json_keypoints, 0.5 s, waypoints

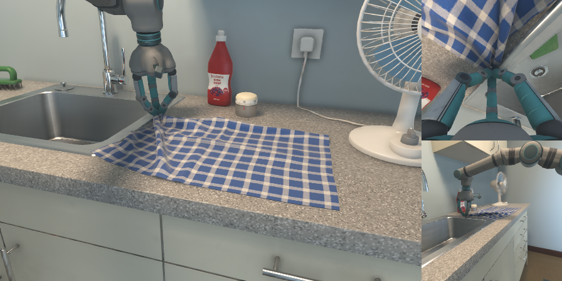R 800 77 935, 17 2 -99, -9 100 0, 2, tips 0 -11 180, 8 6 180, -10 6 181. Camera 11 -316 1202, 88 26 -39, 29 -96 1
{"arm": {"points": [779.8, 74.5, 1053.0, 801.2, 65.6, 934.8, 799.2, 87.6, 934.8], "thumb": [0.0, -10.7, 179.9], "index": [8.1, 5.9, 180.2], "middle": [-10.0, 6.3, 180.9]}}

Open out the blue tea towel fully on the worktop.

{"arm": {"points": [779.6, 74.5, 1055.5, 801.7, 58.0, 937.2, 798.4, 95.4, 937.3], "thumb": [0.0, -18.3, 178.9], "index": [15.4, 8.6, 178.7], "middle": [-15.6, 8.9, 178.8]}}
